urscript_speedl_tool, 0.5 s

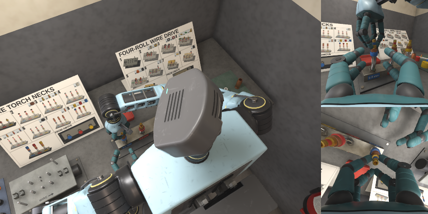R -196 934 420, 0 100 0, -63 0 -78, 10, tips 18 -11 131, 19 15 131, -19 4 131, -19 -6 130. L -173 959 336, -11 -22 97, 99 0 11, 42, tips 19 29 131, 19 -30 132, -19 -29 131, -19 29 131. Base. Camera 1079, -2 86 50, 100 2 0

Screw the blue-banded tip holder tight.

speedl(in_tool([0.000, 0.000, 0.000, 0.00, 0.00, 0.00]), a=5) # right
rq_move(207) # right
set_thumb([0.000, -0.057, 0.021]) # right
set_index([0.000, 0.077, 0.036]) # right
set_middle([0.000, 0.079, 0.041]) # right
set_ring([0.000, -0.073, 0.039]) # right
speedl(in_tool([0.000, 0.000, 0.000, 0.00, 0.00, 0.00]), a=5) # left
rq_move(159) # left
set_thumb([0.000, 0.000, 0.000]) # left
set_index([0.000, 0.000, 0.000]) # left
set_middle([0.000, 0.000, 0.000]) # left
set_ring([0.000, 0.000, 0.000]) # left
set_base([0.000, 0.000, 0.000])
